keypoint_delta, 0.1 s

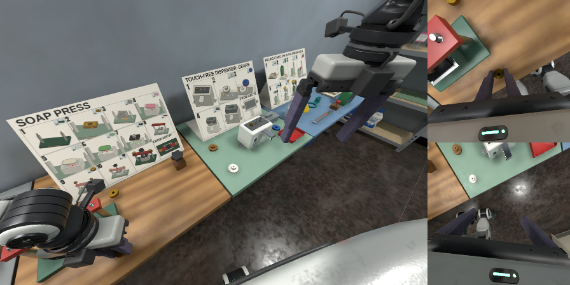R 239 229 257, 0 100 0, 100 0 2, 128. L -251 479 76, 0 100 0, 98 0 19, 29. Base. Camera 1275, 0 70 72, 100 0 0

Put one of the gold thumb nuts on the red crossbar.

L497481501472500495528500505 B500500500
